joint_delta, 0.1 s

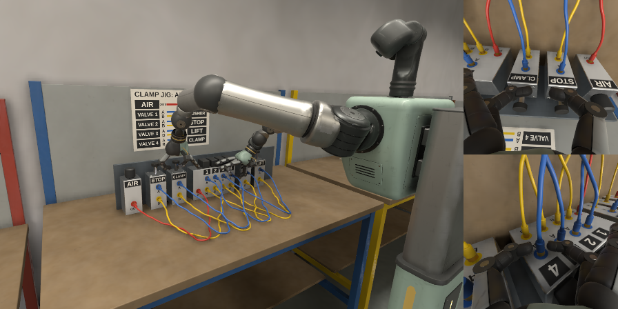R joints 90 -2 -112 49 -37 23 66, 705 148 95, 18 55 -82, -4 83 55, 20, tips 0 -21 127, 23 103 128, 0 17 130, -23 104 127. L joints 116 54 -124 77 -59 8 25, 682 460 185, 38 0 -92, 0 100 0, 24, tips 0 22 129, 23 -103 129, 0 -20 131, -23 -103 129. Torso joints 761. Base. Camera -341 860 527, 80 -54 -25, -55 -83 4

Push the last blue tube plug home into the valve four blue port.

R539545501599494468551507t500498502i500499501m500504501r500501500 L503502500504498499501499t500500500i500500500m500499500r500500500 T499 B500500500
